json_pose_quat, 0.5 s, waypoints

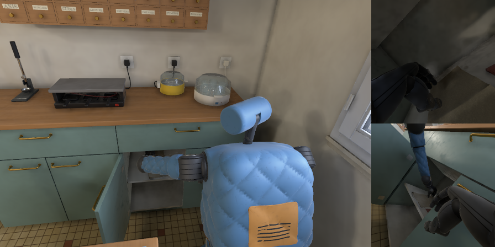R 479 139 493, 35 36 -87, 61 61 50, 36, tips 17 21 124, 26 73 125, 6 73 125, -15 73 121. L 829 413 408, 50 4 -86, -86 -6 -50, 35, tips 16 -19 124, 26 -70 125, 6 -70 125, -15 -70 121. Camera -451 408 1462, 84 -16 -51, -16 -99 5
{"right": {"position": [0.479, 0.139, 0.493], "rotation": [0.097, 0.369, 0.893, 0.239], "gripper": 0.036, "thumb": [0.017, 0.021, 0.124], "index": [0.026, 0.073, 0.125], "middle": [0.006, 0.073, 0.125], "ring": [-0.015, 0.073, 0.121]}, "left": {"position": [0.829, 0.413, 0.408], "rotation": [0.191, -0.706, 0.658, -0.176], "gripper": 0.035, "thumb": [0.016, -0.019, 0.124], "index": [0.026, -0.070, 0.125], "middle": [0.006, -0.070, 0.125], "ring": [-0.015, -0.070, 0.121]}}

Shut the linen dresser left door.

{"right": {"ring": [-0.015, 0.073, 0.122]}, "left": {"position": [0.743, 0.366, 0.426], "rotation": [0.200, -0.721, 0.640, -0.174], "gripper": 0.031, "thumb": [0.017, -0.023, 0.124], "ring": [-0.015, -0.069, 0.121]}}
